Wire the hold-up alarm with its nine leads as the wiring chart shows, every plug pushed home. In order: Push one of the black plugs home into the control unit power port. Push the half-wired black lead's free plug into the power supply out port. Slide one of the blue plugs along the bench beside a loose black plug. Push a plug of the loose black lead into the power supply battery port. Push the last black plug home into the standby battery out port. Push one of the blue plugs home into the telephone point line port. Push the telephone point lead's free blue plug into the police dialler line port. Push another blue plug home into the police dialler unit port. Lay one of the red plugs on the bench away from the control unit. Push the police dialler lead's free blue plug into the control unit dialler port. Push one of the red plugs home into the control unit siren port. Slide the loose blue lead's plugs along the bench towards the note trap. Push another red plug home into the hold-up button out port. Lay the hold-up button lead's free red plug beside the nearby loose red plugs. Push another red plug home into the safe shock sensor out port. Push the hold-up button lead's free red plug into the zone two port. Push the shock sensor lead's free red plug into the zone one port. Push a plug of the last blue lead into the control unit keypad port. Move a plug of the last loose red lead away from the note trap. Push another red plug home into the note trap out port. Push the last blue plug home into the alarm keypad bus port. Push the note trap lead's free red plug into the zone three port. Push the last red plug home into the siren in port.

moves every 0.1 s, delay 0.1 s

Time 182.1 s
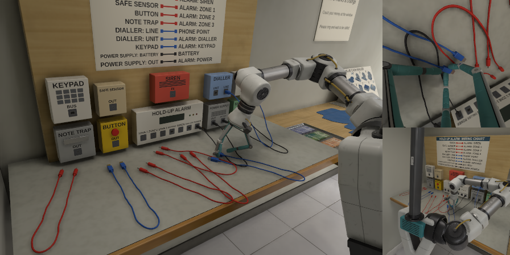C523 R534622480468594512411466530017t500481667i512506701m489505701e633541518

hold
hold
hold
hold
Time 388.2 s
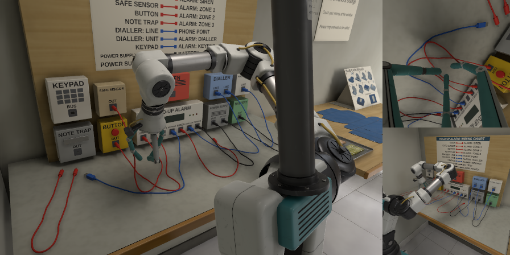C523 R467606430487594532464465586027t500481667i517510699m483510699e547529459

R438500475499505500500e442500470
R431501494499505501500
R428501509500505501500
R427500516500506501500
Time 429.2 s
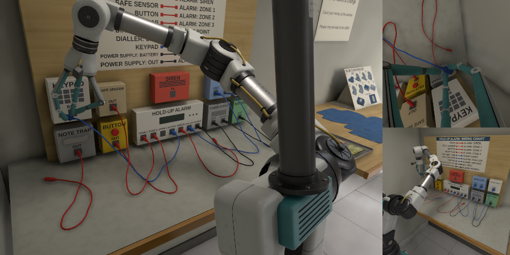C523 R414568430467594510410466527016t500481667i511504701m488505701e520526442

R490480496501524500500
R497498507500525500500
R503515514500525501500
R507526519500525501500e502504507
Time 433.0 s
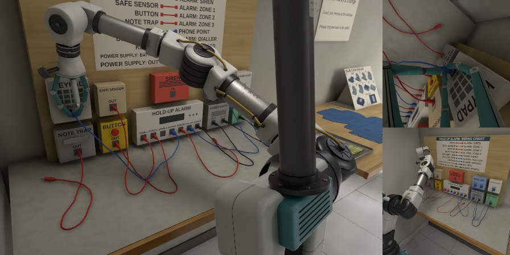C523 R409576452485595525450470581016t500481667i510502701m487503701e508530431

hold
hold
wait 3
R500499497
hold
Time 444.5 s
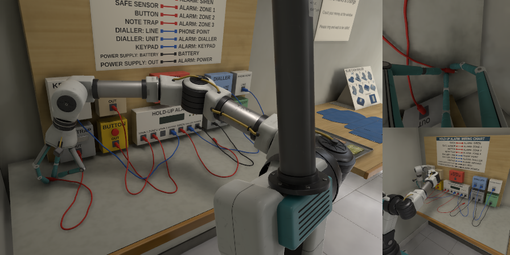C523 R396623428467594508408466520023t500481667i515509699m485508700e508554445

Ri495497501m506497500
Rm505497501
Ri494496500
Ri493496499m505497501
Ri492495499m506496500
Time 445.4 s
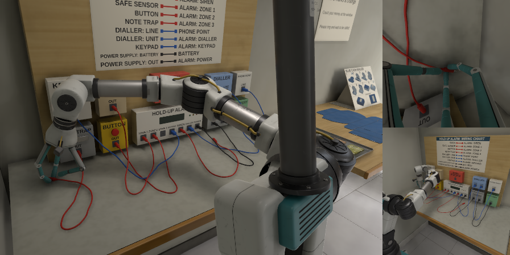C523 R396622428466594508408466520015t500481667i510504701m489505701e508554445

hold
Rm510496497
Rm508497497
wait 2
R502488497
R503475495
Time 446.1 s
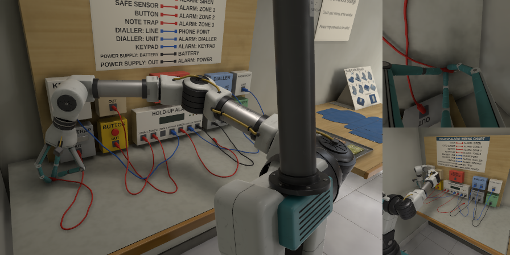C523 R396622428467594508408466520015t500481667i509504700m488504701e508554445

R507460492500501500500
R511454489500503500500
R516455486500506500500
R520458484500510500500
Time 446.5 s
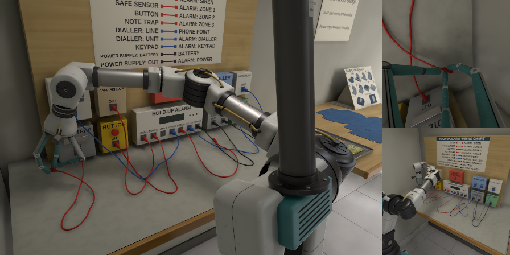C523 R399609426467594508409466522015t500481667i509504700m488503701e510547444

R525461482500513500500
R531464482500514500500
R536469483500514500500e518472503
R541475485500515499500e522473505
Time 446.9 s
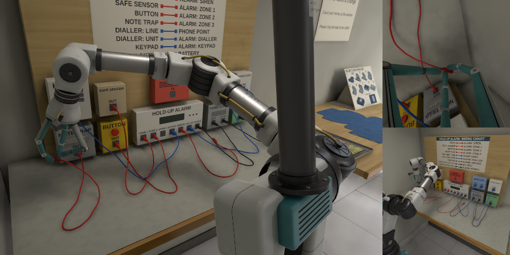C523 R408598421468594513413465535015t500481667i509504700m488503701e515537444

R545481489500516499500
R548486491500516499500
R549490497500516499500
R549492500500516499500
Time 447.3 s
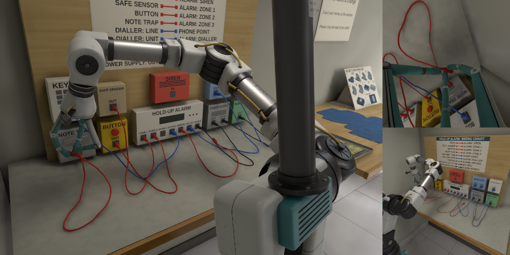C523 R423593418471594519421465550015t500481667i509504700m488503701e523529447

R549495505500517499500
R547496510500518499500
R546497514500521500500
R544497518500523500500e530489511
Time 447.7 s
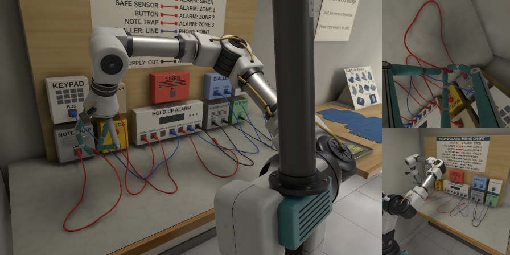C523 R439591421475594524432465564015t500481667i509504700m488503701e533525450

R542499520500524499500e527490509
R540500523500525499500e528492510
R538501526500525499500e525496510
R536501529500525499500e527498512
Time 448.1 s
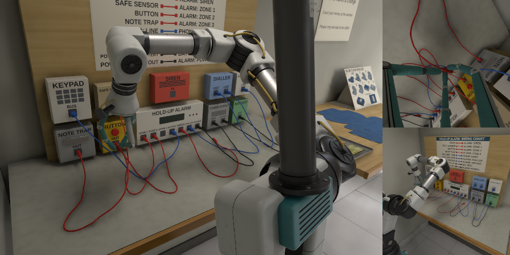C523 R453591428482594530452465581015t500481667i509504700m488503701e542522453

R535501531500522499500e527500512
R534501532500518499500e529503514
R533503534500514500500i489498496m509498497e533506516
R530504537500510500500e534509517
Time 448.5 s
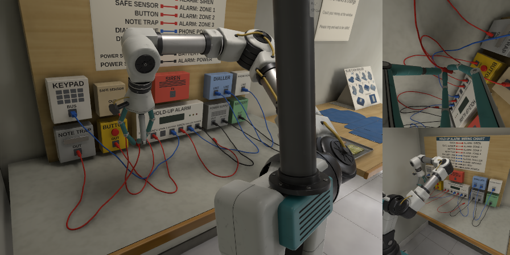C523 R465592439489594532470466589015t500481667i508504700m488503701e552522457

R528506539500508500500e534510516
R526507541500507499500m509499498
R525507542500506499500
R524507543501506499500
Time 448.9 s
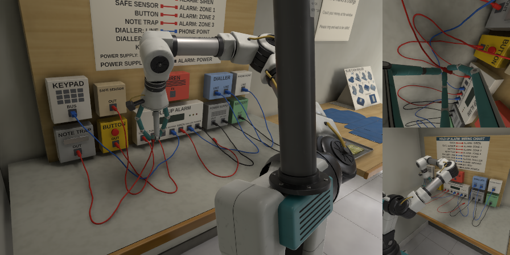C523 R474595452492594533478466592014t500481667i508504700m487502701e563525461

R524506542501505500500
R524506542501504500500
R526507541500499500500
R527508542500494500500e543519511
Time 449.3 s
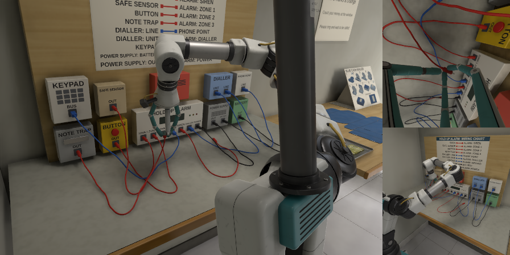C523 R483597466494594534482466592014t500481667i507504700m487502701e573530465

R527509542501490500500
R525509543501489500500
R523509543501488500500
R518511543500488499500
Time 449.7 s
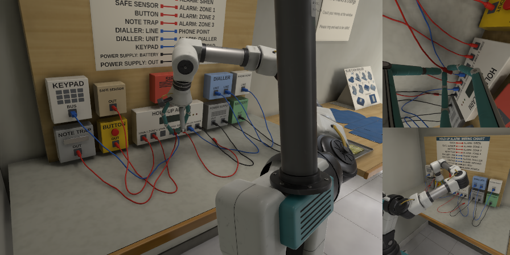C523 R491600480490594533472466590014t500481667i507505700m487502701e587536468

R506514535500486500500
R491519524501485500500
R480522512501484500500
R475523505501484500500
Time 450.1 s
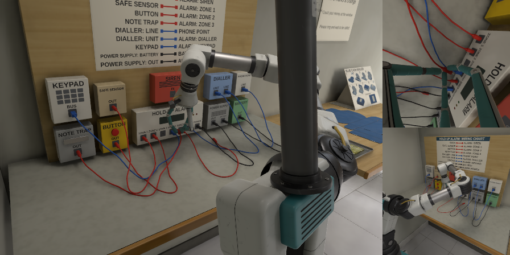C523 R491606490485594531457466584014t500481667i507505700m487501701e591542469

R477520504501488500500e488510505
R483517505500492500500e491506504
R490510505e494504501
hold
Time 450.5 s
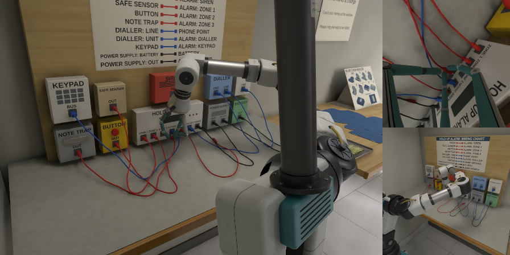C523 R484613492482594529448466579014t500481667i507505700m487501701e587544470

hold
hold
R497498502500496500500
R494498505499492500500
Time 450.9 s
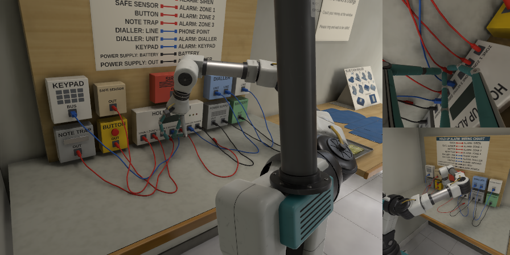C523 R484613492481594528447466578014t500481667i507505700m487501701e587544471

R492497507499488499500
R492497507499488499500
R493497507499491499500
R494498505
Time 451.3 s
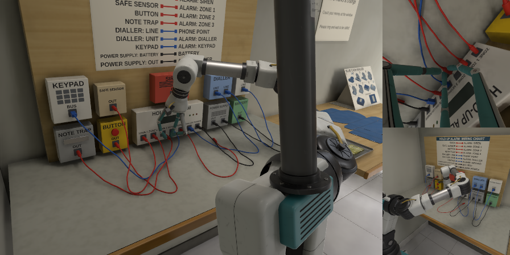C523 R481612495479595525438468571014t500481667i507505700m487501701e586546471

R495499505500498500500
R495500504
R496499504
R496499504
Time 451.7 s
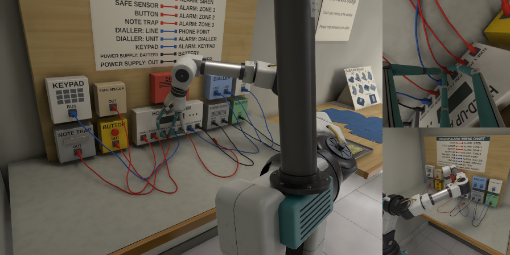C523 R480613497479595524437468570014t500481667i507505700m487501701e584546471

R496498505
R495498506
R495498506
R495498505
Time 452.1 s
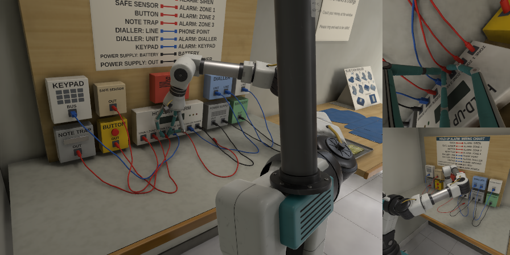C523 R478613498479595524437468570014t500481667i508502699m488498700e583546472

hold
hold
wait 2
R501499498
R503500495
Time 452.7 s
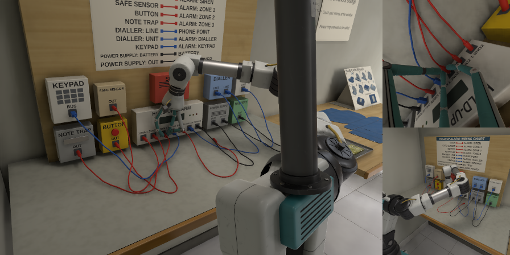C523 R478612499479595524437468570013t500481667i508502699m488496700e582546472

R503499495
hold
R501499497
hold
